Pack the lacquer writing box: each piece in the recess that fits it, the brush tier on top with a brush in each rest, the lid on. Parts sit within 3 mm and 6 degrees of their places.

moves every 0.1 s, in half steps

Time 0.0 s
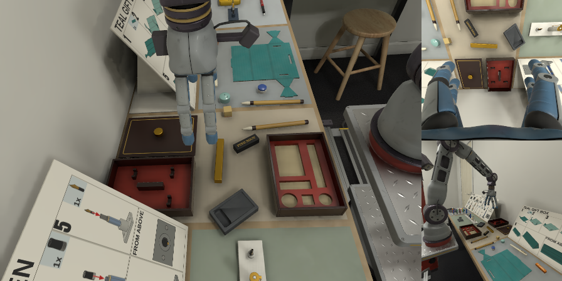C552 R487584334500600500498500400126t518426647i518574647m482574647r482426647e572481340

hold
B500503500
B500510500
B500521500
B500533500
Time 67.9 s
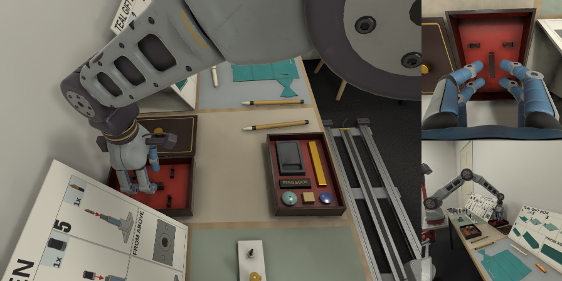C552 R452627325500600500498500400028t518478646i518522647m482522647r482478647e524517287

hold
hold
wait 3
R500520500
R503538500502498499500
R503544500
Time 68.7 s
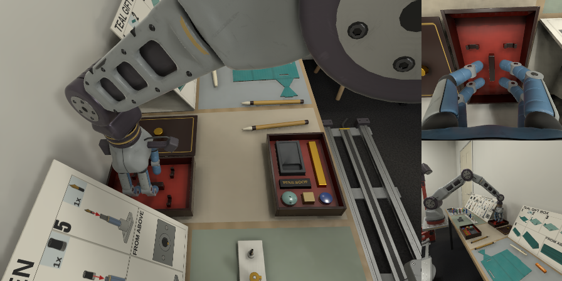C552 R453630325500600500498500400028t518478646i518522647m482522647r482478647e523518287

R502530499
R499516498
hold
hold
Rt500501500i500498500m500498500r500502500
Rt500504500i500495500m500495500r500505500
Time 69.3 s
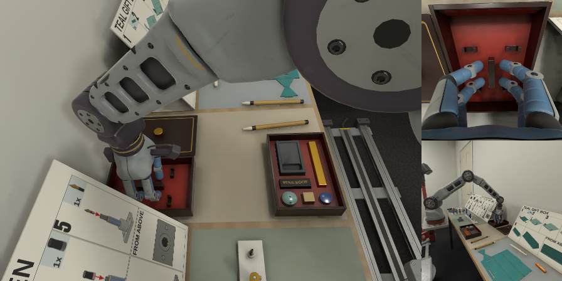C552 R453635325500600500498500400028t518478646i518522647m482521647r482478647e522520288

Rr500505500
Rt500504501i500495500m500495500r500505500
Rt500504501i500495500m500495500r500505500
Rt500504500i500495500m500495500r500505500
Rt500506500i500495500m500495500r500506500
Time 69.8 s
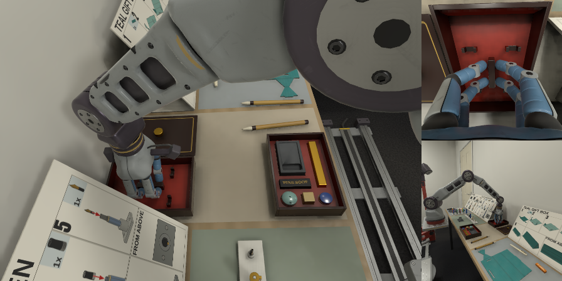C552 R453635325500600500498500400014t518484647i518514647m482514647r482486647e522520288

Rt500506500i500495500m500495500r500506500
Rt500505500i500499500m500499500r500501500
Rt500506497i500490496m500490496r500511495
Rt500518490i500472485m500472485r500528484
Rt500529482i500458471m500458471r500542471
Rt500531479i500456466m500456466r500544466
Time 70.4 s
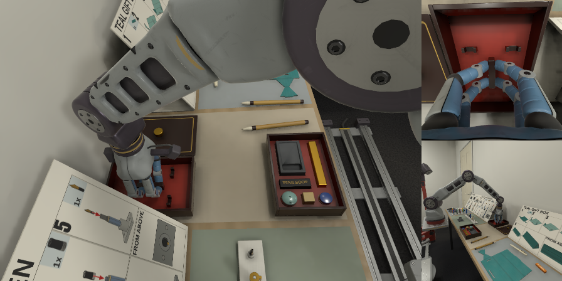C552 R453635324500600500498500400005t518490646i518511646m482511646r482490646e522520288

Ri500457467m500457467r500544467
hold
Rt501530481
Rr500543468
hold
R498484501
R498456501
R510432502500508500500
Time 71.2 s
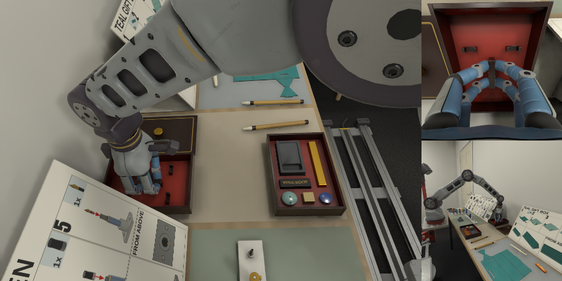C552 R453630325500600500498500400005t519490646i518511646m482511646r482490646e523519287

R532424502500518500500
R568440505500536500500
R604464509499554498500
R630488511497568497500
R640498508497574497500
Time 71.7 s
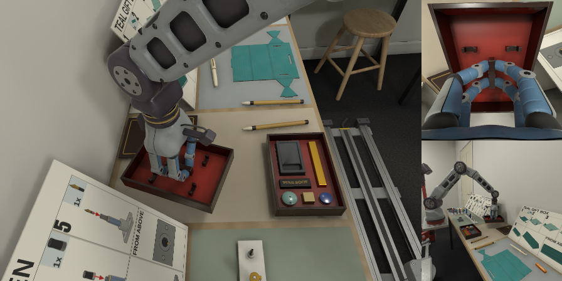C552 R475620326501600499458500409005t519490646i518511646m482511646r482490646e537504285

R640500505499574496500
R640502505499574496500
R639504507499576496500
R640500508499576496500
R641498510501574494500
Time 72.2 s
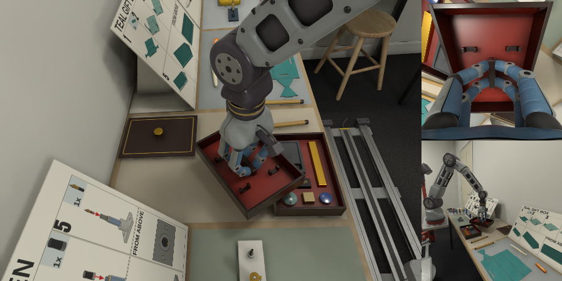C552 R510621328502600497412501453005t519490646i518511646m482511646r482490646e556493284

R642496511501574494500
R630498508501570494500
R610498506501558494500
R575506504502540496500
R541518503500522497500
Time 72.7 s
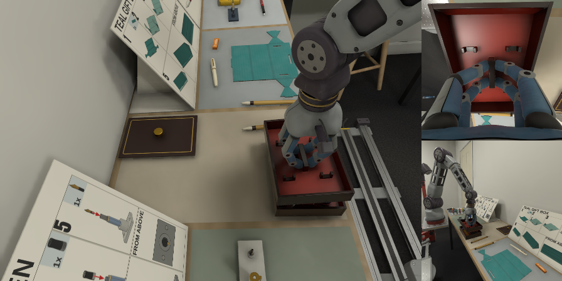C552 R537621329504600497400504501005t519490646i518511646m482511646r482490646e571487282

R516520500
R503512500
hold
hold
hold
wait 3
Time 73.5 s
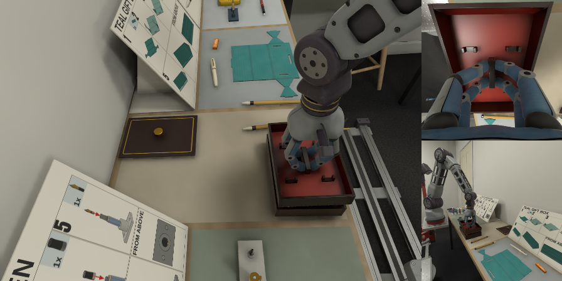C552 R538624329504600496400504502005t519490646i518511646m482511646r482490646e570487284

R500506500501500502500
R500512500
R500512503501500502500
R498506504501500502500
R498506501503500503500
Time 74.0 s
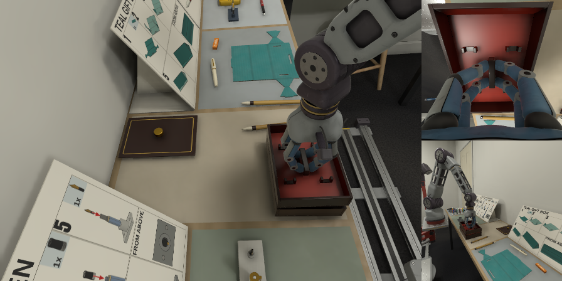C552 R537626330503600497400503502005t519490646i518511646m482511646r482490646e570488285

R502508499504500505500
R503510497505500506500
R503508500502500506500t499523487i501465477m501465477r501535478
R502506499t500508496i500486494m500487494r500513494
R500502500501500502500t500499500i500500501m500500501r500500501
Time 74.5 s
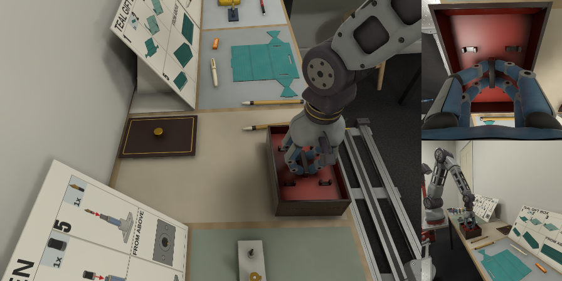C552 R538628330499600499400499502006t518489646i518511646m482511646r482489646e570488285

R500502500i500501500m500501500r500499500
hold
Rt500500499i500500499m500500499r500500499
Rt500498499i500502499m500502499r500498499
Rt500493500i500507500m500507500r500493500
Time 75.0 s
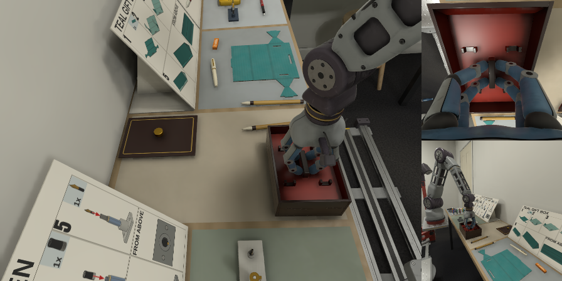C552 R538628330499600500400499502012t518486645i518514646m482514646r482486646e570488285

Rt500492501i500508500m500508500r500492500
Rt500495501i500505500m500505500r500495500
Rm500502500r500498500
hold
hold
R500472503500498500500
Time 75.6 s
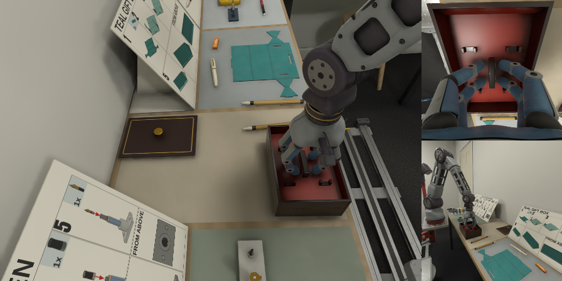C552 R538628330499600500400499502025t518480646i518520646m482520646r482480646e570488285

R499446508500492500500t500501500i500499500m500499500r500501500
R496438534500474500500t500502499i500497499m500496499r500503499
R492456560500454500500t500507498i500490497m500489497r500510497
R487478592500432500500t500500501i500499500m500499500r500501500
R482494612500418500500t500504500i500495499m500495499r500506499
